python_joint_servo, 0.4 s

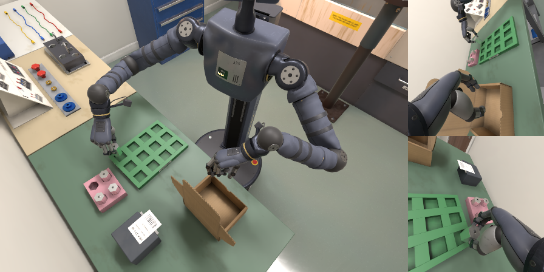R joints 46 46 -34 98 64 -75 -3, 587 -247 97, 0 0 -100, 82 57 0, 24, tips 14 27 124, 25 67 125, 6 65 124, -10 41 58, -22 41 53. L joints 34 52 -22 131 68 -77 -18, 466 188 161, 34 5 -94, -41 91 -10, 43, tips 15 -18 124, 24 -76 125, 6 -76 126, -10 -40 67, -22 -39 60. Torso joints 698. Base. Camera 789 326 896, -47 -31 -82, -57 82 1
right.servo_j([0.801, 0.804, -0.596, 1.704, 1.118, -1.311, -0.058])
right.gripper.move(0.024)
right.move_thumb(0.014, 0.027, 0.124)
right.move_index(0.025, 0.067, 0.125)
right.move_middle(0.006, 0.065, 0.124)
right.move_ring(-0.010, 0.041, 0.058)
right.move_little(-0.022, 0.041, 0.053)
left.servo_j([0.591, 0.915, -0.378, 2.278, 1.192, -1.342, -0.317])
left.gripper.move(0.043)
left.move_thumb(0.015, -0.018, 0.124)
left.move_index(0.024, -0.076, 0.125)
left.move_middle(0.006, -0.076, 0.126)
left.move_ring(-0.010, -0.040, 0.067)
left.move_little(-0.022, -0.039, 0.060)
torso.move(0.698)
base.move(0.000, 0.000, 0.000)

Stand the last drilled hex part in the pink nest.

right.servo_j([1.007, 0.647, -0.639, 1.394, 1.156, -1.364, -0.261])
right.gripper.move(0.009)
right.move_thumb(0.019, 0.057, 0.112)
right.move_index(0.021, 0.048, 0.119)
right.move_middle(0.006, 0.053, 0.119)
right.move_ring(-0.011, 0.042, 0.056)
right.move_little(-0.021, 0.041, 0.052)
left.servo_j([0.816, 0.635, -0.617, 2.135, 1.057, -1.408, -0.356])
left.gripper.move(0.044)
left.move_thumb(0.015, -0.017, 0.124)
left.move_index(0.023, -0.076, 0.125)
left.move_middle(0.006, -0.077, 0.126)
left.move_ring(-0.010, -0.041, 0.066)
left.move_little(-0.021, -0.039, 0.060)
base.move(0.000, 0.000, -0.001)
